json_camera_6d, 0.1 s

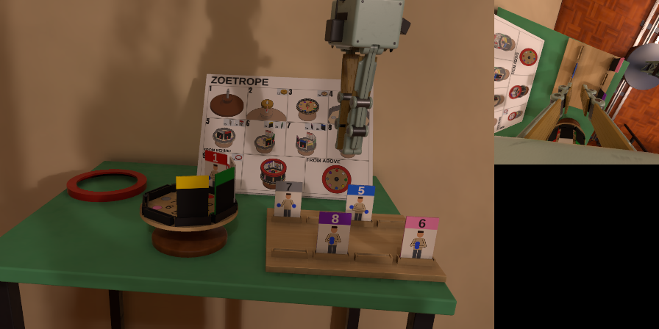R 187 -47 786, -5 96 29, 15 29 -94, 24. Camera 377, 3 -95 -30
{"arm": {"position": [0.187, -0.047, 0.786], "rotation": [0.987, 0.003, 0.162, 0.154, 0.294, -0.943], "gripper": 0.024}}

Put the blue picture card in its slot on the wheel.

{"arm": {"position": [0.216, -0.034, 0.802], "rotation": [0.995, 0.006, 0.100, 0.093, 0.305, -0.948], "gripper": 0.024}}
